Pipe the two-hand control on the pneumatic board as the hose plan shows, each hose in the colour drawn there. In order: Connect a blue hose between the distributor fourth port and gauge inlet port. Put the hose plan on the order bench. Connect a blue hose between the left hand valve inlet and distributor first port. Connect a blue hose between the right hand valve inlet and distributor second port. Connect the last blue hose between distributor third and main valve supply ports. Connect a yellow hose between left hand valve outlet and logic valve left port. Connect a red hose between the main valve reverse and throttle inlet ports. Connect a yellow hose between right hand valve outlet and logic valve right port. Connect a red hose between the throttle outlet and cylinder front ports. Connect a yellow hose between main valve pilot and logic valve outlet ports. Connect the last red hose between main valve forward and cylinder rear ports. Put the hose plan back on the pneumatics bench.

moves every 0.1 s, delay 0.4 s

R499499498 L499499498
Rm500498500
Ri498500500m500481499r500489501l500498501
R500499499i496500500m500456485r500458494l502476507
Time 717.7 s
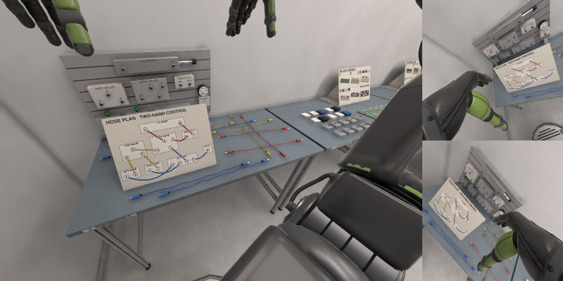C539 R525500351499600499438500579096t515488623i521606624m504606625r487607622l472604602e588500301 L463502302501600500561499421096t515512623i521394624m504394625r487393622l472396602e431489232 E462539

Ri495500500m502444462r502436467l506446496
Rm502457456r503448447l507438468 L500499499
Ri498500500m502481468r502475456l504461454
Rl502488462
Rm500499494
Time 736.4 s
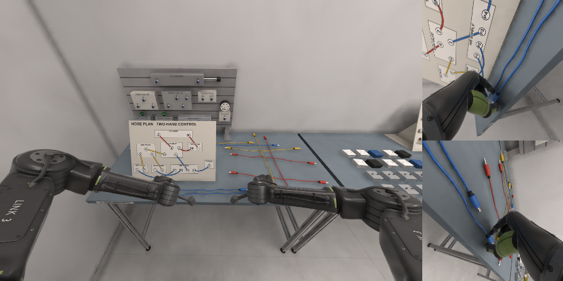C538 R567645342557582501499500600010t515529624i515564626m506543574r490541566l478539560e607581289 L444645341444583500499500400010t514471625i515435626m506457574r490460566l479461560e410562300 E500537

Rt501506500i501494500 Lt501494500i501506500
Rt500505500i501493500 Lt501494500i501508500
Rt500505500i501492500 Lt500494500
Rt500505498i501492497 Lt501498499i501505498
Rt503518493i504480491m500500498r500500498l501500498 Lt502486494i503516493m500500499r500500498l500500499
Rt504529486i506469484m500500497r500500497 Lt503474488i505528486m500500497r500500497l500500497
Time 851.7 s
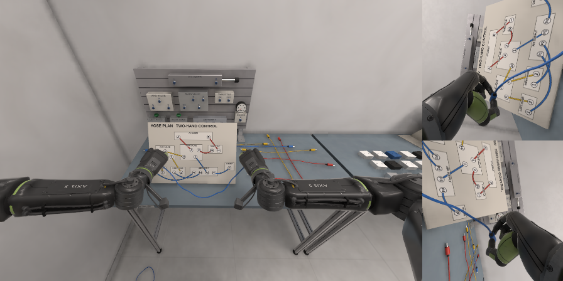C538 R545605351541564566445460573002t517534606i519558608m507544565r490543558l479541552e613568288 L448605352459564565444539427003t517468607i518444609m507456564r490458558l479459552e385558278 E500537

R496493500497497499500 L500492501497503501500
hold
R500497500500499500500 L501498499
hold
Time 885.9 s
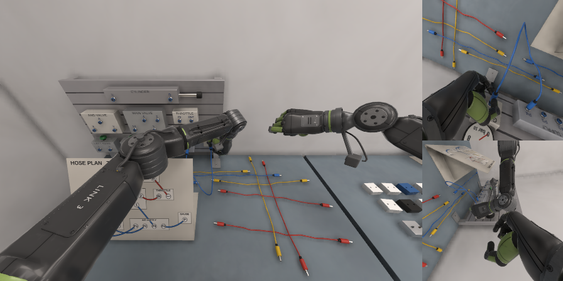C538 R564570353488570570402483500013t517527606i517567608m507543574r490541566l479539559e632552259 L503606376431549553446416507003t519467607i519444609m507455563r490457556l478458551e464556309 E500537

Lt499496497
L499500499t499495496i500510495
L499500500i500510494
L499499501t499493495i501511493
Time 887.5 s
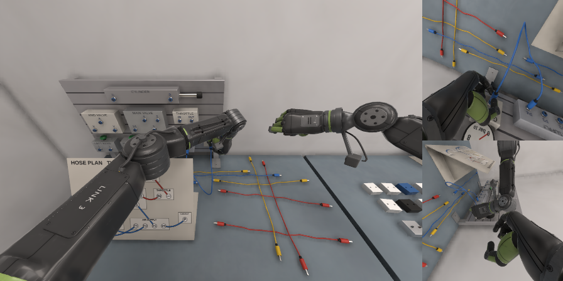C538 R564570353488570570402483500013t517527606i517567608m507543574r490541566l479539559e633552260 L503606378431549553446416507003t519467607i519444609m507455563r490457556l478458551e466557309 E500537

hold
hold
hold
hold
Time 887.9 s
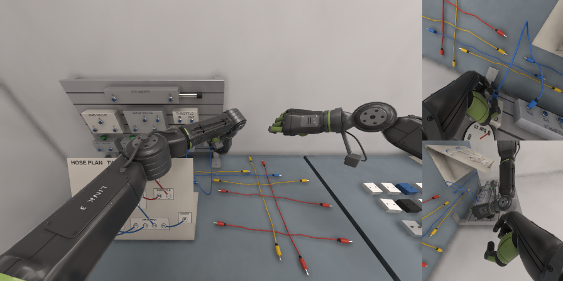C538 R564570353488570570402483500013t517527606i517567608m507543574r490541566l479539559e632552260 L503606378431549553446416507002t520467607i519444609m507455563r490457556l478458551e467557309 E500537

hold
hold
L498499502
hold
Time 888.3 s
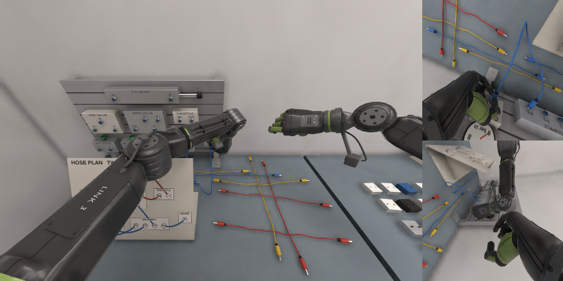C538 R564570354488570570402483500013t517527606i517567608m507543574r490541566l479539559e632552260 L503606379431549553446416507002t520467607i519444609m507455563r490457556l478458551e467557309 E500537

L498500503t497485490i504519486
L497500504
hold
L497500503
L497500504
hold
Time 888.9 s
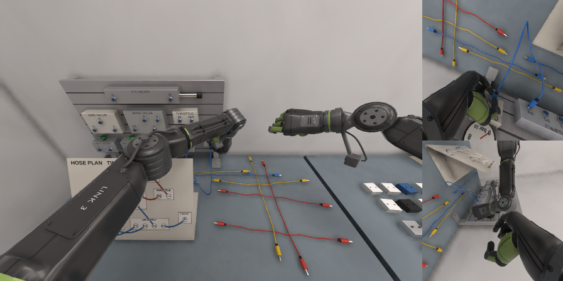C538 R564570353488570570402483500013t517527606i517567608m507543574r490541566l479539559e632552260 L503606379431549553446416507002t520467607i519444609m507455563r490457556l478458551e467557309 E500537

hold
hold
L497500503
L497500502
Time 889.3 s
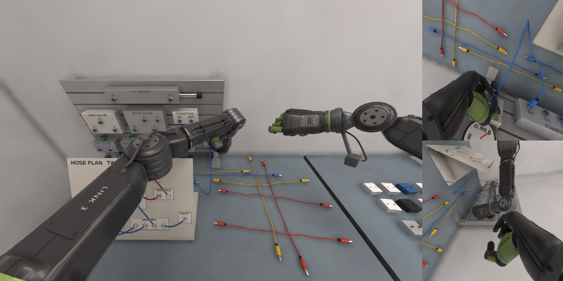C538 R564570353488570570402483500013t517527606i517567608m507543574r490541566l479539559e632552260 L503606379431549553446416507002t520467607i519444609m507455563r490457556l478458551e468557309 E500537

L497500501
L497500500
L497500499
hold
L497500498
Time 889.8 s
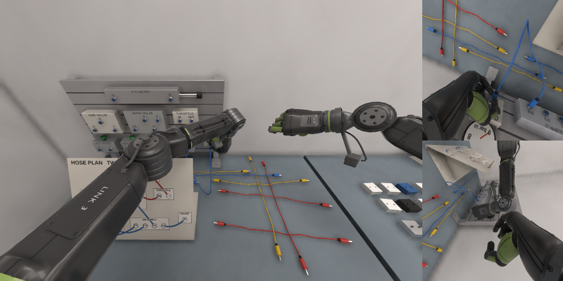C538 R564570354488570570402483500013t517527606i517567608m507543574r490541566l479539559e632552260 L503606379431549553446416507002t520467607i519444609m507455563r490457556l478458551e467557309 E500537

L497500497
L497500496
hold
hold
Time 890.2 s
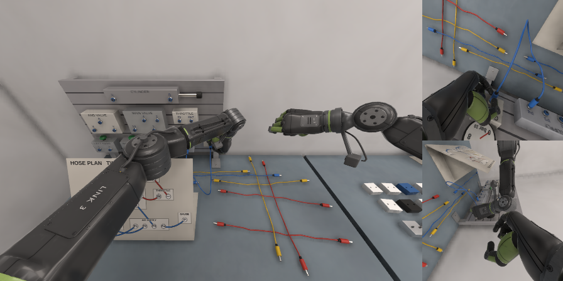C538 R563570353488570570402483500013t517527606i517567608m507543574r490541566l479539559e632552259 L503606378431549553446416507002t519467607i518444609m507455563r490457556l478458551e466557309 E500537

Lt498485492i504518487
Lt499493497i502509495
L498500498t500501500i500499500
Lt501503500i500497500
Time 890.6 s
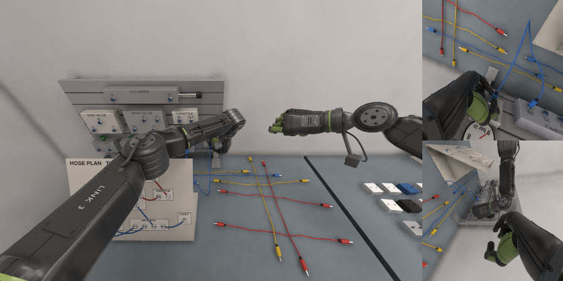C538 R563570353488570570402483500013t517527606i517567608m507543574r490541566l479539559e632552259 L503606378431549553446416507002t518467607i518444609m507455563r490457556l478458551e465556309 E500537

Lt501505500i499495500
Lt499508500i498488499m500501504r500501502l500501501
Lt499508501i499491499m500502507r500502506l501502505
Lt499501499i499495499m500502508r500501504l501502504
Lm500500506r500503504l501502506
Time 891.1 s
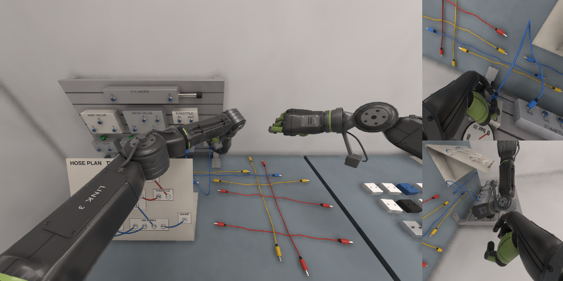C538 R563570353488570570402483500013t517527606i517567608m507543574r490541566l479539559e632552259 L503606378431549553446416507004t518468607i519443609m507455563r490457556l478458551e466557309 E500537

Lm500500504r500502504
L499498498l500500504
L503495497m500500502l500500502
L508491496r500500502
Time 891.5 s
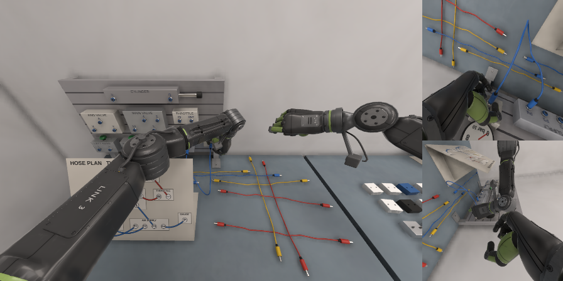C538 R563570353488570570402483500013t517527606i517567608m507543574r490541566l479539559e633552259 L503607378431549553446416507015t517475607i517433608m507457570r490458561l478460555e466557309 E500537

L514487494r500499501
L515483493r500499501
L510477491
L503472488r500500501
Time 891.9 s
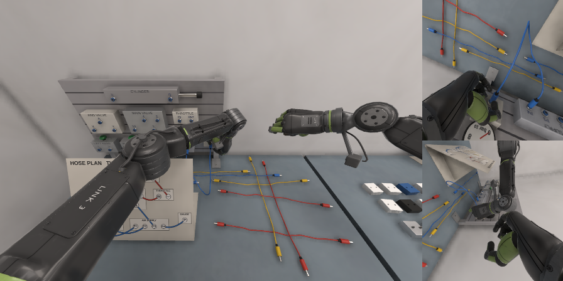C538 R564570353488570570402483500013t517527606i517567608m507543574r490541566l479539559e633552259 L504606377431549553446416507013t517473606i517433608m507457574r490461564l478461559e466556308 E500537

L500470487
L500470487
L500469488
L499469488501499500500e497482498
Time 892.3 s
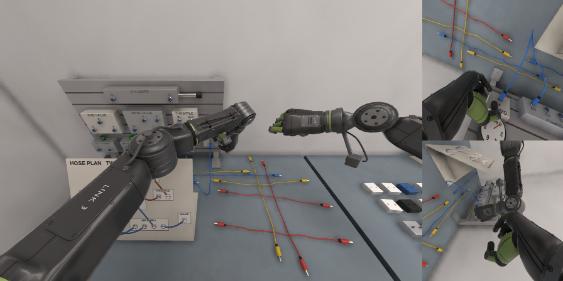C538 R564570353488570570402483500013t517527606i517567608m507543574r490541566l479539559e632552259 L509599375431549553446416507013t517473606i517433608m507457574r490460566l478461559e471553307 E500537

L494471487502500497500
L488472487504502495500e472480502
L484473486504502494500e468478501
L484472486504502494500
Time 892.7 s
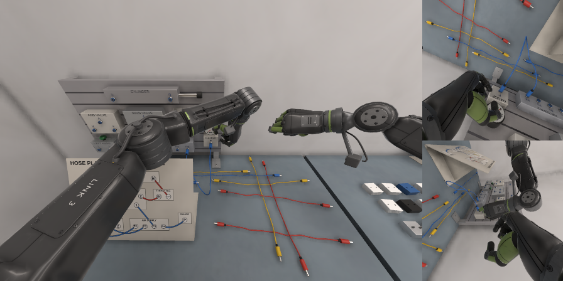C538 R563570353488570570402483500013t517527606i517567608m507543574r490541566l479539559e633552259 L510585370431549553446416507013t517473606i517433608m507457574r490460566l478461559e469547307 E500537

L486472486504502493500
L486474486504502493500
L486472486504502494500
L486472486503502494500
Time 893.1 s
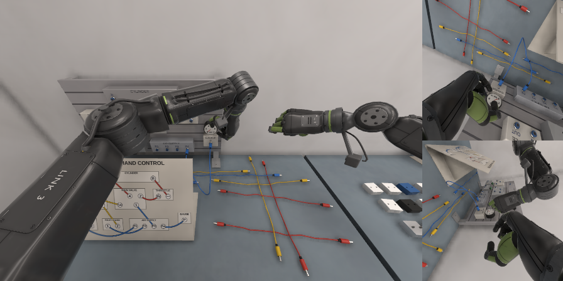C538 R563570353488570570402483500013t517527606i517567608m507543574r490541566l479539559e633552259 L506573365436551558440420504013t517473606i517433608m507457574r490460566l478461559e457538308 E500537

L486472486504503494500
L486473486504502494500
L487475487504502494500e480490493
L489477489503502495500
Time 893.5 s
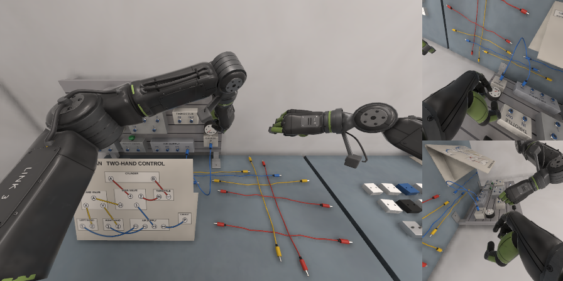C538 R564570353488570570402483500013t517527606i517567608m507543574r490541566l479539559e633552259 L501564360442553563433425502013t517473606i517433608m507457574r490460566l478461559e445533307 E500537

L491483491502501496500
L494488494502501497500
L496494497
hold
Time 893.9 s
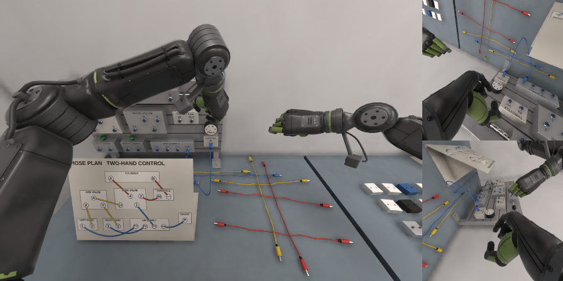C538 R564570353488570570402483500013t517527606i517567608m507543574r490541566l479539559e633552259 L496551354451554568426432500013t517473606i517433608m507457574r490460566l478461559e435529305 E500537

hold
hold
E492501
E470502
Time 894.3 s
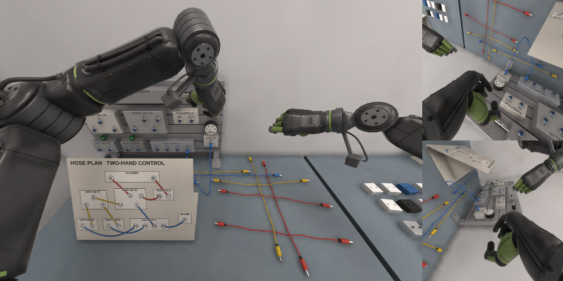C538 R564570353488570570402483500013t517527606i517567608m507543574r490541566l479539559e633552259 L494547353453554570424435499013t517473606i517433608m507457574r490460566l478461559e430527303 E500537

E437503
E404505
E378506
E364507
E366507
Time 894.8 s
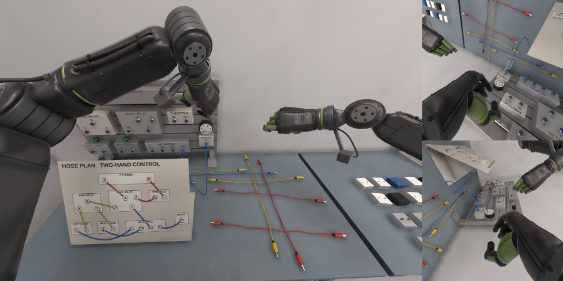C538 R556569357483570569402483494013t517527606i517567608m507543574r490541566l479539559e631552267 L486547352449554567424435495013t517473606i517433608m507457574r490460566l478461559e426527298 E496537

E383506
E414505
E450503
hold
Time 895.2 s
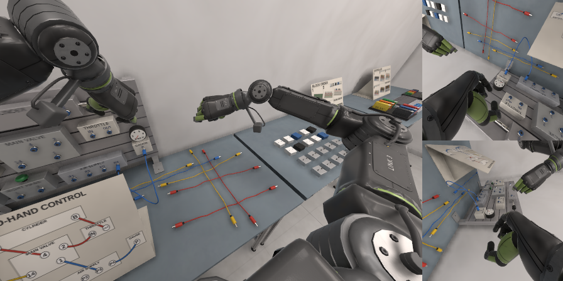C539 R497569366456570556413483453013t517527606i517567608m507543574r490541566l479539559e602551317 L436546333426554539434435463013t517473606i517433608m507457574r490460566l478461559e403526259 E472539

hold
hold
hold
hold
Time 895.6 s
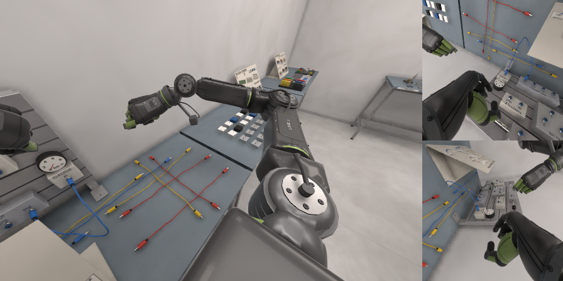C541 R439568351436570532441483421013t517527606i517567608m507543574r490541566l479539559e555550350 L397546294416554504455435439013t517473606i517433608m507457574r490460566l478461559e399526214 E447540

hold
E503500
E520500
E548500
E582500
E612500
E635500
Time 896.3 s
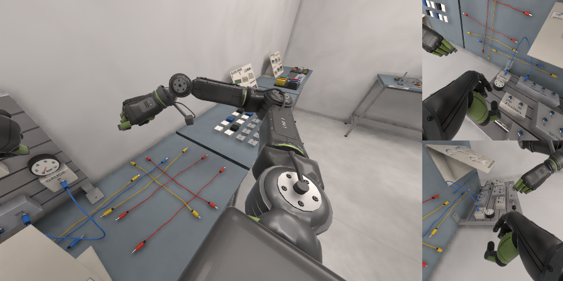C541 R437568350436570531442483420013t517527606i517567608m507543574r490541566l479539559e554550351 L396546293416554503456435438013t517473606i517433608m507457574r490460566l478461559e399526212 E446540

E647500
E648500
E636500
L499499498 E614500
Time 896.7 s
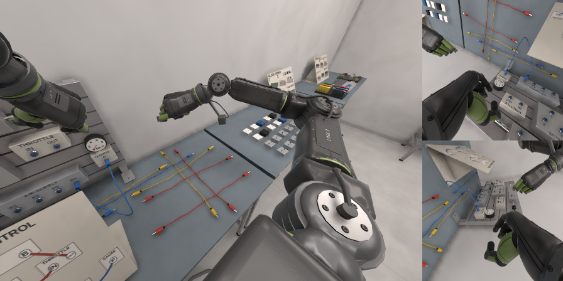C541 R465568361444570544427483434013t517527606i517567608m507543574r490541566l479539559e579550337 L413546315418554521444435449013t517473606i517433608m507457574r490460566l478461559e399526235 E458540

E582500
hold
hold
hold
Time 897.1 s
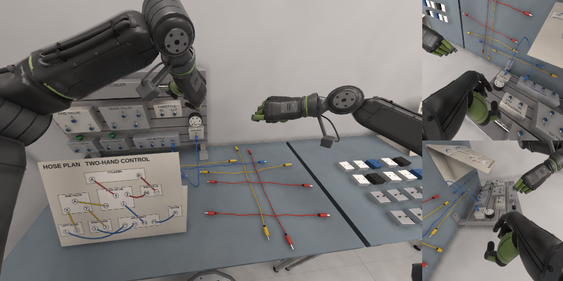C541 R559568356485570570402483496013t517527606i517567608m507543574r490541566l479539559e631550264 L489546353451554568424435496013t517473606i517433608m507457574r490460566l478461559e428526301 E498540

hold
hold
hold
hold
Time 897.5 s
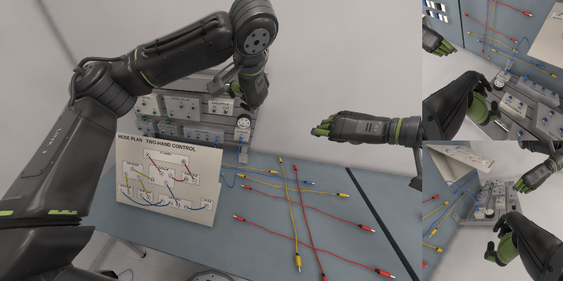C541 R592568336505570571404483523013t517527606i517567608m507543574r490541566l479539559e637550228 L524546352471554579426435518013t517473606i517433608m507457574r490460566l478461559e451526319 E514540

L493501494500499499500
L487503489
L480505483499498498500
L475507479499497497500
L472508477499496496500
L470509475499496496500
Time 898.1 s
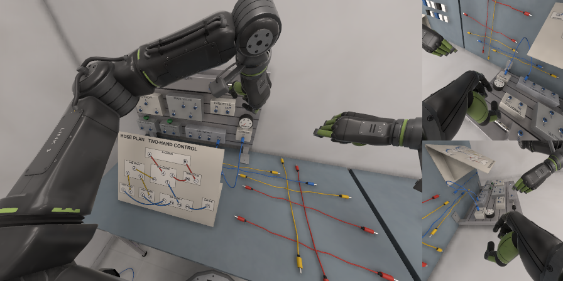C541 R593568335505570571405483524013t517527606i517567608m507543574r490541566l479539559e636550227 L524546351472554579426435518013t517473606i517433608m507457574r490460566l478461559e450526319 E514540

L471510475499497497500
L472512477499497497500
L475520484499496497500e475510497
L478529491499496497500
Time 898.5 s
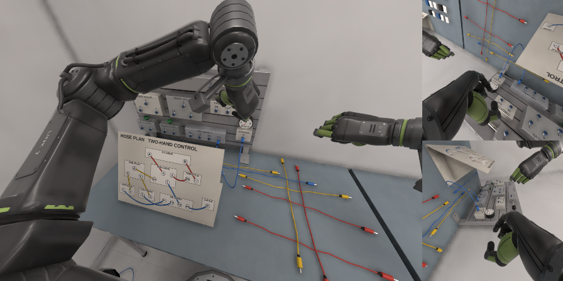C541 R593568335505570571405483524013t517527606i517567608m507543574r490541566l479539559e637550227 L515549343471556578423438515013t517473606i517433608m507457574r490460566l478461559e441528320 E514540

L480534495499497497500
L480535495499497498500
L480534495499497498500
L481533495499498497500
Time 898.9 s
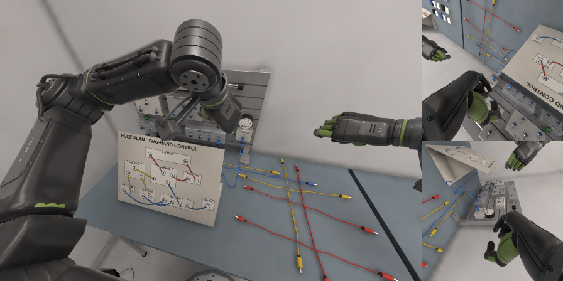C541 R593568335505570571405483524013t517527606i517567608m507543574r490541566l479539559e637550227 L505554334471558576419442513013t517473606i517433608m507457574r490460566l478461559e429532318 E514540

L483531495499498497500
L485528496499498498500
L488521497499498498500
L491514498
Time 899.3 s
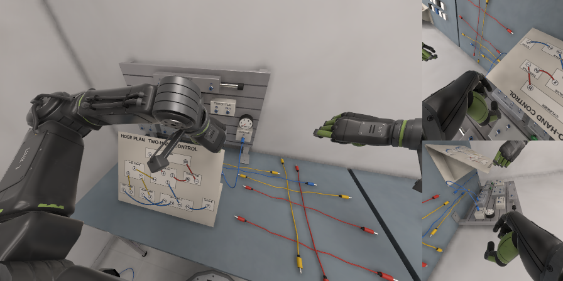C541 R593569335505570571405483524013t517527606i517567608m507543574r490541566l479539559e637551227 L497569332469560574417445509013t517473606i517433608m507457574r490460566l478461559e420542317 E514540

L496506498
hold
L499499499
hold
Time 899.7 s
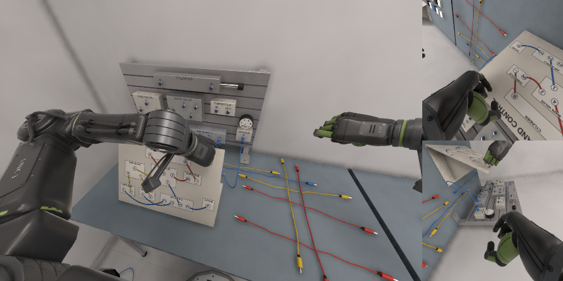C541 R593569335505570571405483524013t517527606i517567608m507543574r490541566l479539559e637551227 L490583330469562572414449507013t517473606i517433608m507457574r490460566l478461559e412550314 E514540

hold
L499500500
L500501502
L500501503
L500501502
